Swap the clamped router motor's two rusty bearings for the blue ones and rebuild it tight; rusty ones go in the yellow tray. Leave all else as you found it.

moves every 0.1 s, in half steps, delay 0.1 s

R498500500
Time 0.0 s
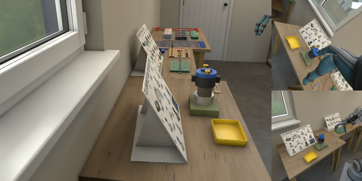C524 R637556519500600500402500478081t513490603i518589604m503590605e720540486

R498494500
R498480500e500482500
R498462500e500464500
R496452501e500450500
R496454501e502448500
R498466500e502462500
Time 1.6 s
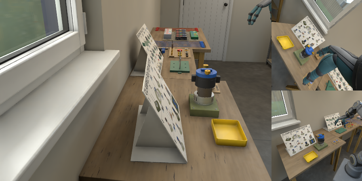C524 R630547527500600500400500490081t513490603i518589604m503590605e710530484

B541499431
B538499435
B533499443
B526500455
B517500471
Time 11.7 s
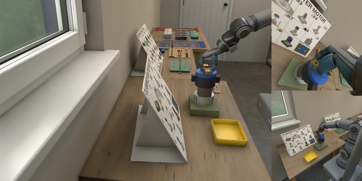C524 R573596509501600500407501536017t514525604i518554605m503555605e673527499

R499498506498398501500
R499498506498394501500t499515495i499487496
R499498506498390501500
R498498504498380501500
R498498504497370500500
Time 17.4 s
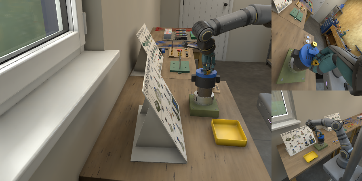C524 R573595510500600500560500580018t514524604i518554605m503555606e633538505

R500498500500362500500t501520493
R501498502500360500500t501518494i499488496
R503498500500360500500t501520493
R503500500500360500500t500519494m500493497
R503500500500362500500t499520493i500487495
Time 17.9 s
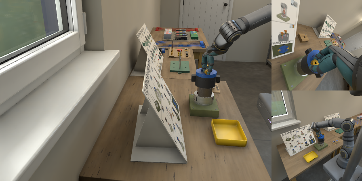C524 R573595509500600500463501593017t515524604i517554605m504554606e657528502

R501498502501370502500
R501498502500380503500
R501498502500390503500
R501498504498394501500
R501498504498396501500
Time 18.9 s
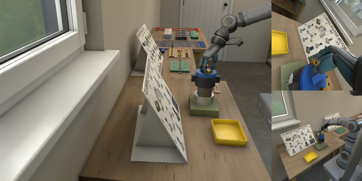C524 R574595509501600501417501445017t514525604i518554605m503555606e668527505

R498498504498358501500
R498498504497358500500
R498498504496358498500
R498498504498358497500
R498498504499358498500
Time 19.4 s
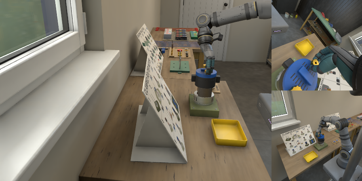C524 R574595509499600501496501400017t514525604i518554605m504555605e643533506

R498498504499380498500
R498498501499424498500
R498498501
hold
hold
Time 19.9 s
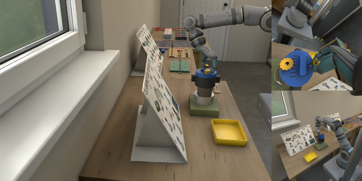C524 R574595510499600500566501425017t514525604i518554605m504555605e629541507

hold
R498498501499504498500t499511497i499493498m500495498
R498498501499514498500t500501500i500499500m500499500
R500498500500554500500t500499500i500501500m500501500
R500498500500596500500t500499500i500501500m500502500
R500498500500628500500t500498500i500502500m500502500
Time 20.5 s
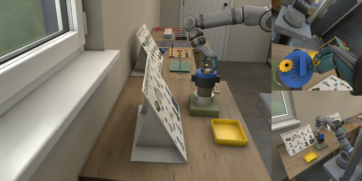C524 R574595510500600500562500421019t514524605i518555605m503556606e630540507

R501498502500638500500t500498500i500502500m500503500
R500498500500642500500t500496500i500504500m500504500
R502498499498642501500i499504500m500503500
R500500500498642501500i499502500
R500500500498640501500
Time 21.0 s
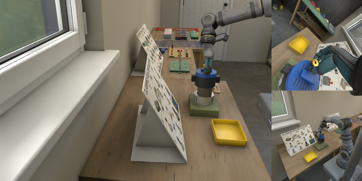C524 R574595509500600501472501404027t513520605i519559606m503560606e651529506

R498500501498632501500t499500500
R497498500498622501500
R496498501500614503500
R496496501501610502500
R496496501501608502500
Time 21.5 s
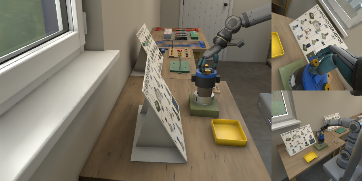C524 R574595509501600500402501479030t513518605i518561606m503561606e672527504

R496498501500608503500
R494500502500610503500
R495500504501616502500
R495498504500626500500
R495496504501636502500
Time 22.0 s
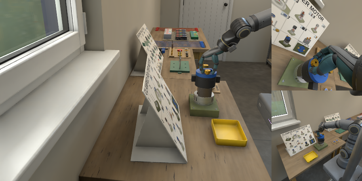C524 R574595509501600500413501549030t512518605i518561606m503561606e672527498

R496498505501642502500
R496500505501644502500
R499502506503644500500
R501502504502642499500m500501500
R502502503500642497500
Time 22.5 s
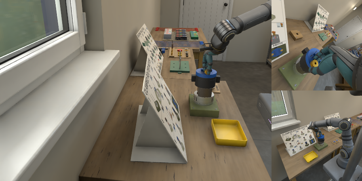C524 R573595509499600499507501600029t512518605i518561606m504560605e648530504

R501502502500624497500
R501502502502580499500
R501500502502538499500
hold
hold
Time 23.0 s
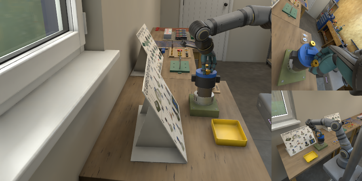C524 R573595510500600500575500566029t512518605i518561606m504560605e631539506

hold
R498500501498498501500t500506500i500495500m500495500
R500500500498496501500i500494500
R501500502500494500500t500506500i500494500m500495500
R501500502500494500500t500500499i500494500m500495500
R500500503500492500500i500499500m500497500
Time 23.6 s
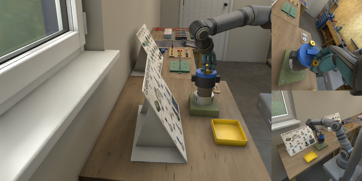C524 R573595510500600500574500567021t513522605i518556606m504556605e631539506

R498498501500482500500t501510498i500495498m500498499
R498498501500446500500t501518495i500491496m500497498
R500500500500404500500t502523492i499487495m500494497
R500498500500374500500t501521493
R503498500500362500500
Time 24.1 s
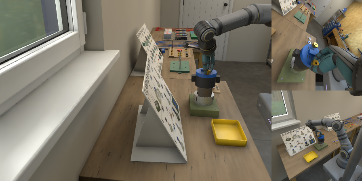C524 R573595510500600500553500585017t514525604i518553605m503555605e636536505

R503498500500360500500
R503498500500358500500
R504498502500358500500
R504498502501360502500
R504498502501370502500
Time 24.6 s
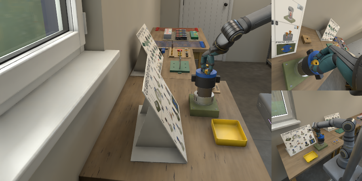C524 R573595509501600499453501588016t514525604i517553605m503555605e662527501

R502498503500380503500
R504498505500388503500t498519493m501493497
R502498506500394503500
R500498507500396503500
R500498507498392501500
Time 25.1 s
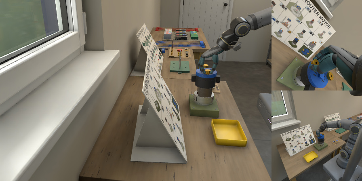C524 R574595508501600500402501517016t514526604i517554605m503555605e675527501

R499498506498386501500
R499498506498376501500t497518493
R498498507500368503500
R498498507500362503500
R496498505498360501500
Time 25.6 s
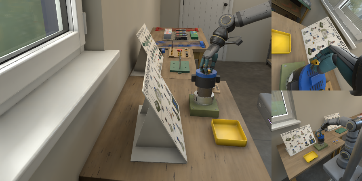C524 R574595509501600501423501436017t513526604i518554605m503555605e663527505

R496498505497358500500
R495498504497358500500
R495498504497358500500
R495498504497358500500
R494498502499380498500
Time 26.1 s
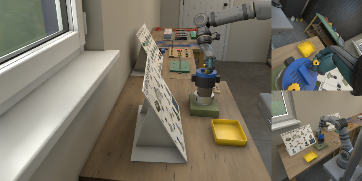C524 R574595510500600501517501401017t513525604i518554605m504555605e638535507

R496498501499424498500
hold
hold
hold
hold
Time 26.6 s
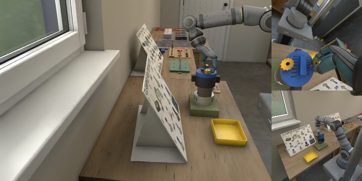C524 R574595510500600500566500425017t513525604i518554605m504555605e629541507

R499498498500504500500t498510497i500493498m500495498e500500493
R499498498500514500500t500501500i500499500m500499500
R499498498500554500500t500499500i500501500m500501500
R499498498500596500500t500499500i500502500m500502500
R500498500500628500500t500499500i499502500m500502500
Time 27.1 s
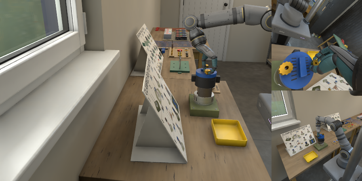C524 R574595510500600501552501414021t513523605i518556605m503557605e630540506

R500498500498638501500t500498500i500502500m500503500
R500498500498642501500t500497500i500503500
R500498500498642501500
R500498500498642501500t500497500
R500500500500640500500
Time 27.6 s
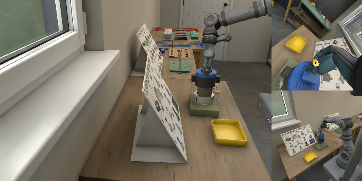C524 R574595509500600501452501412027t513520604i518559605m503560605e651530506

R500500500498632501500
R497498500498622501500
R496498501500614503500i500501500
R494496502500610503500
R496498501500608503500
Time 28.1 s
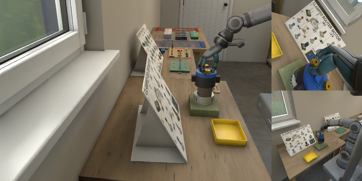C524 R574595509501600500401501487029t513518604i518560605m503560605e673527504

R496498501500608503500
R496500501500610500500
R494498502500616500500
R495498504501628502500
R496498505501636502500
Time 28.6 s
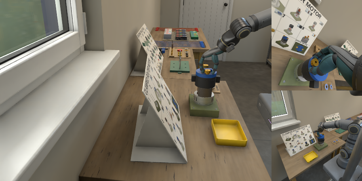C524 R574595509502600499423502564029t513518604i518561605m503560605e672527499

R496498505502642503500
R496498505501642502500m500501500
R498500504502644499500
R500502503502642499500
R502502503500642497500
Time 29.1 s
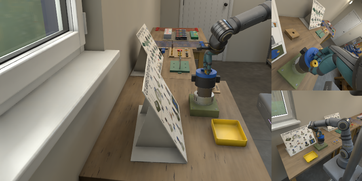C524 R573595509499600499518501598030t513518604i518561605m503560605e648530504

R502502503502624499500
R501500502502580499500
R501500502502538499500
hold
hold
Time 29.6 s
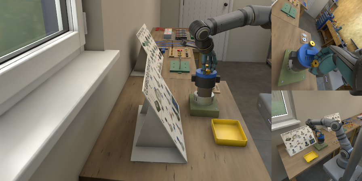C524 R573595510500600500575500566030t513518604i518561605m503561605e632539506

hold
R501500502498498501500t500505500i500495500m500496500
R501500502498496501500m500495500
R500498500500494500500t500505500i500495500m500495500
R498498501500494500500t500499500i500495500m500495500
R500500503500492500500i500495500m500495500
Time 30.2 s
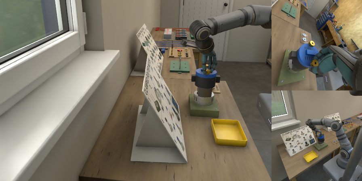C524 R573595510500600500574500567022t513521605i518556606m503555605e632539506

R500500503500482500500i500499500m500497500
R500500500500446500500t500509498i499495498m500499499
R499500498500404500500t501518495i499491496m500497498
R499498498500374500500t501516496
R500498500500362500500i500490497m500495498
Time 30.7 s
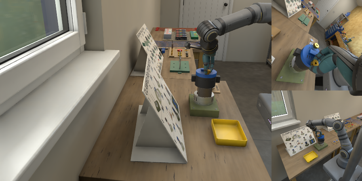C524 R573595510500600500544500590018t513523604i517553605m503553605e637536505

R502496499500360500500t500516496i500489497
R503498500500358500500t500518494i499488496m501494497
R503498500500358500500t500519494i499487496
R503498500501360502500t500518494
R503498500501370502500i499486495
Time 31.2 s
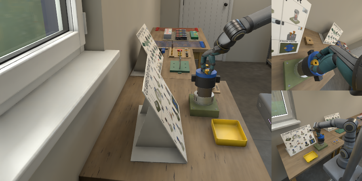C524 R573595509501600499444501583017t514524604i518554605m503554605e662527501

R503496500500382503500
R502498503500390503500
R502496503500394503500
R502498503498396501500
R502498503498392501500
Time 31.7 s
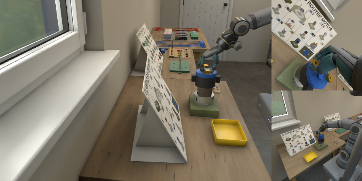C524 R574595509501600500400501510017t514525604i517554605m503554605e675527501

R501498504498386501500
R501498504498376501500t499516495m500492498
R501498504498368501500
R501496504498362501500
R501498504498360501500
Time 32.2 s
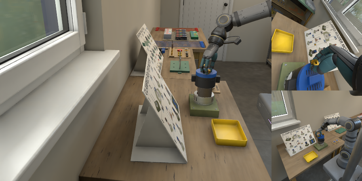C524 R574595509500600501430501429017t513525604i517554605m503554605e664527505

R499498506497358500500
R499498506499358498500
R499498506499358498500
R499498506499360498500t499517494i500486495m501493497
R498498504498380497500
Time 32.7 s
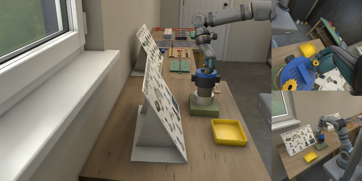C524 R574595509499600501518501402017t513524604i517554605m503554605e638535506

R500498503498426497500
R500498503499466498500
hold
hold
hold
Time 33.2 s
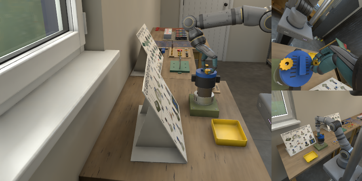C524 R574595510500600500566500425017t512524604i518553605m503554605e629541506

R501498502500504500500t500510497i500493498m501496498
R500498500500516500500t500501500i500499500m500499500
R500498500500554500500t500499500i500501500m500501500
R500498500500596500500t500499500i500502500m500502500
R500498500500626500500t500499500i500502500m500502500
R500498500500638500500t500498500i499502500m500502500
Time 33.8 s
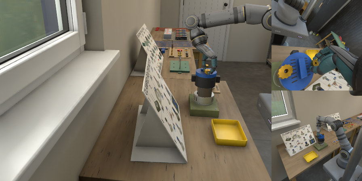C524 R574595509500600500544500410021t512522604i518555606m503556606e633538507

R500498500500642500500t500496500i499505500m500504500
R500498500500642500500t501497500i500504500
R500498500498642501500i500502500
R500500500498640501500
R498500501498632501500
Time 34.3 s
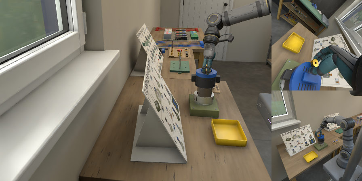C524 R574595509500600501444501417029t513519604i518560606m503560606e656528505

R498498501498622501500
R496496501500614503500
R496496501500610503500
R494498499500608503500
R496498501500608500500
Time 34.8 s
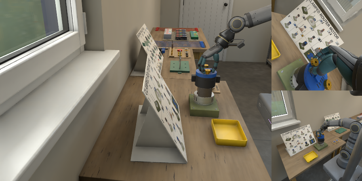C524 R574595509501600500400501495029t513518604i518560606m503560606e674527503

R496500501500610500500
R495498504501618502500
R495500504501628502500
R494498505502636503500
R495498504501640502500
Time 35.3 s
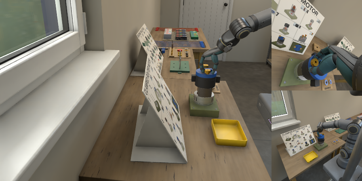C524 R574595509501600499430501571029t513518604i518560606m503560606e669527499

R496498505501642502500
R499500506500644500500
R501502504502644499500
R502502503502642499500
R502500503503624498500
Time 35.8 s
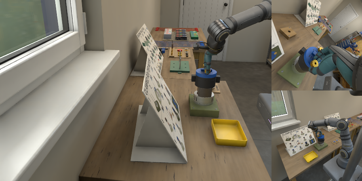C524 R573595509499600499528501596029t513518604i518560606m503560605e643533505

R502500503502580499500
hold
hold
hold
R500498500499500498500
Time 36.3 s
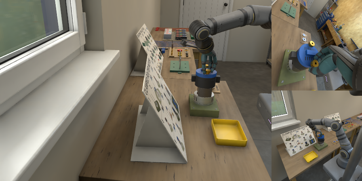C524 R573595510500600500575500566029t513518604i518560606m503560605e632539506

hold
hold
hold
R501500502500498500500t500505500i500495500m500495500
Ri500494500
R500500503500496500500t500505500i500494500m500494500
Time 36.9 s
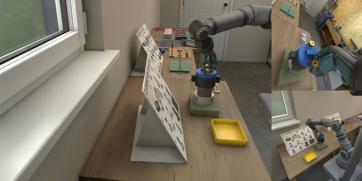C524 R573595510500600500575500566027t513519604i518559606m503559606e631539506

R500500503500494500500t500499500i500494500m500494500
R500500503500492500500t500499500i500498500m500494500
R500500500500482500500t500504499i500496499m500499499
R498500501500446500500t501513497i500493497m501498498
R497500500498404501500t501517496i499490497m501496498
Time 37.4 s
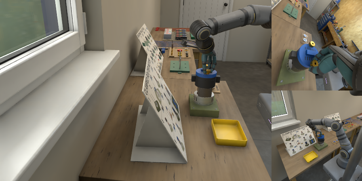C524 R573595510500600500571500570020t513520605i518553606m503553606e632538506

R500498500500374503500i499490497
R500498500501362502500t501514496m500495498
R500498500501360502500t501515495i499489496m500494497
R502498499502360499500t501517495i499488496
R502498499500360500500t501519494i500486495m501494498
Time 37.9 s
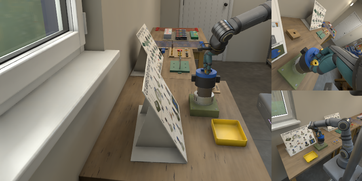C524 R573595509500600499493501600017t514523604i518553606m503553605e652529503

R503498500500360500500i500486495
R503498500500370500500m501493498
R503498500500382503500m500493497
R501498502500390503500
R501498502500394503500
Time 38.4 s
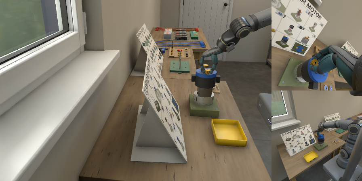C524 R573595509501600500412501548017t514524604i519554606m504554606e673527499

R501498502498396501500
R502498503498392501500
R502498503497386500500
R502498503497376500500
R500498503498368501500t500517494i498484494m501491497
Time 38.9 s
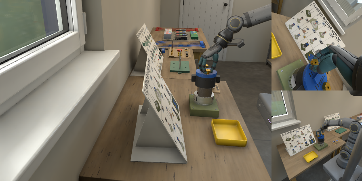C524 R574595509501600501405501470017t514525604i519554606m503554605e672527505

R500498503498362501500
R500498503498360501500
R501498504497358500500
R501498504499358498500
R501498504499358498500
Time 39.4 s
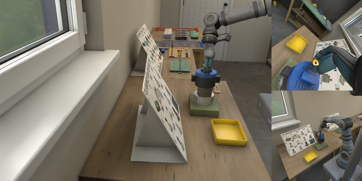C524 R574595509499600501475501403017t513524604i518554605m503554606e648530506

R501498504499358498500
R501498504498380497500
R500498503499426498500
R500498503499468498500
hold
